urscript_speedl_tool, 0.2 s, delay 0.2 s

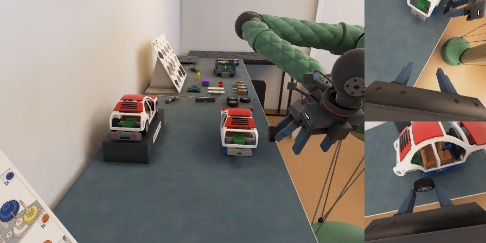R 307 406 898, -67 74 5, 12 4 99, 49. L 292 311 619, -8 90 43, 98 0 20, 60. Camera 1336, 0 38 93, 100 -1 0

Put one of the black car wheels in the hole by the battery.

speedl(in_tool([0.011, -0.035, 0.060, 0.00, 0.04, -0.04]), a=5) # right
rq_move(164) # right
speedl(in_tool([0.001, 0.001, 0.000, 0.00, 0.00, 0.00]), a=5) # left
rq_move(117) # left
